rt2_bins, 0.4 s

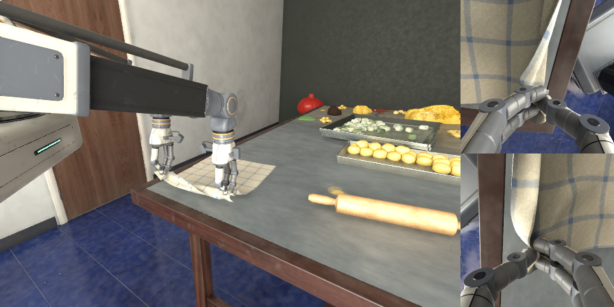R 484 301 71, 2 3 -100, 57 82 4, 0, tips 0 -8 145, 12 4 147, -12 4 147. L 286 464 80, -7 -9 -99, -57 -81 12, 0, tips 0 7 145, 12 3 145, -12 -5 147. Camera 408 -323 404, 13 93 -34, 99 -15 -3

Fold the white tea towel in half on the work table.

0 129 128 137 128 128 128 255 128 128 128 128 128 128 128 128 128 129 128 133 128 128 128 255 128 128 128 128 128 128 128 128 128
